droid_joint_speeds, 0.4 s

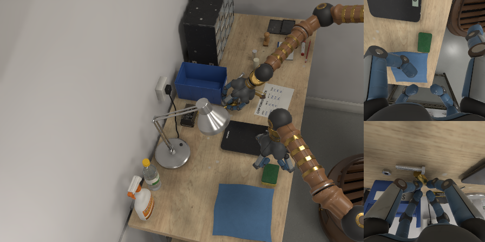R joints 29 66 -96 90 33 -64 18, 852 -22 39, 61 10 -79, 43 79 43, 21, tips 0 -20 179, 21 0 179, 0 20 179, -20 0 179. L joints 71 79 -85 122 82 -98 102, 570 354 206, 4 0 -100, -62 -78 -2, 147, tips 0 132 168, 34 0 132, 0 -35 132, -34 0 132. Torso joints 406. Camera 495 1227 1710, 26 -53 -81, -95 -28 -13

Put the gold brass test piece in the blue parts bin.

[-0.14, -0.03, 0.05, -0.04, -0.04, -0.06, 0.06, 0.89, 0.000, 0.000, 0.000, -0.002, 0.001, -0.003, 0.000, 0.000, 0.000, 0.000, 0.000, 0.000, 0.00, 0.00, 0.00, 0.00, 0.00, 0.00, 0.00, 0.25, 0.000, 0.000, 0.000, 0.000, 0.000, 0.000, 0.000, 0.000, 0.000, 0.000, 0.000, 0.000, 0.001]
